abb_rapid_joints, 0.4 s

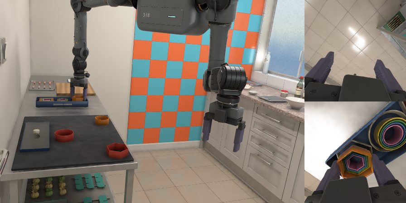R joints -3 88 -97 82 11 6 65, -14 -648 55, 1 0 -100, 44 -90 0, 71. L joints -16 -4 29 123 14 -107 -43, 274 421 190, 0 0 -100, 0 -100 0, 94. Torso joints 666. Base. Camera 1080 726 524, -78 -57 -26, -61 79 9
T_ROB_R: MoveAbsJ [-3.0,87.8,-97.4,82.4,10.9,5.5,65.0], vmax, fine, tool0;
T_ROB_R: g_MoveTo 71.3;
T_ROB_L: MoveAbsJ [-16.0,-4.4,29.4,122.6,13.9,-107.0,-42.7], vmax, fine, tool0;
T_ROB_L: g_MoveTo 94.0;
Set_torso [666.4];
Set_base [0.0,0.0,0.0];

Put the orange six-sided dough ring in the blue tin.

T_ROB_R: MoveAbsJ [-3.0,86.1,-97.3,80.5,10.8,5.7,65.2], vmax, fine, tool0;
T_ROB_R: g_MoveTo 68.4;
